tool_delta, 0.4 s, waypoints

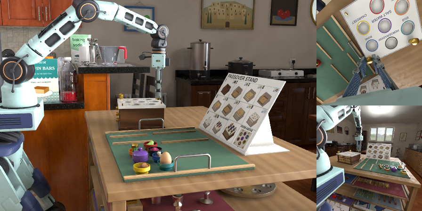R 1 205 1496, -1 100 0, 6 0 100, 23. Base. Camera 376, 0 17 98, 100 -1 0

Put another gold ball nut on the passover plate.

R495533503500499493477 B500500500
